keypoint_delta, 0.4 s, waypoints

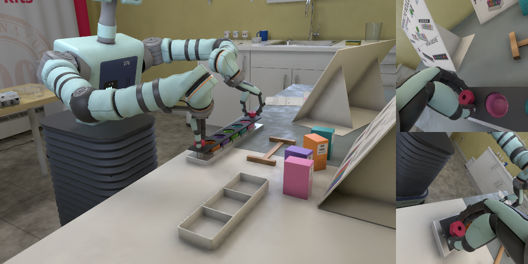R -10 326 836, 0 100 0, 10 0 99, 28, tips 13 19 105, 20 60 105, 6 60 105. L 169 325 1091, 0 100 0, -99 0 -16, 28, tips 13 -19 104, 20 -60 105, 5 -60 105. Base. Camera 384, -2 33 94, 100 5 0

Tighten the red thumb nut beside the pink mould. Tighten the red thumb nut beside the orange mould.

R499500501487501524512501476t501508498i499496499m500496499 L501500500518500518479501482t500495500i500503499m500502500 B500499500
